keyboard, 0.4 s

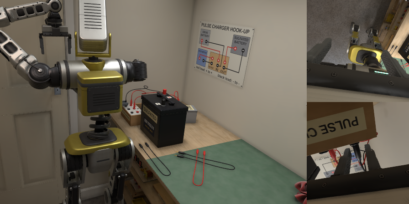R -152 648 1651, 81 10 57, -58 0 82, 30. L -452 237 1224, 0 100 0, 89 0 45, 110. Base. Camera 754, 3 35 93, 100 -7 0

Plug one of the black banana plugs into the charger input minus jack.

R> a20 r4 s16 k3 j4
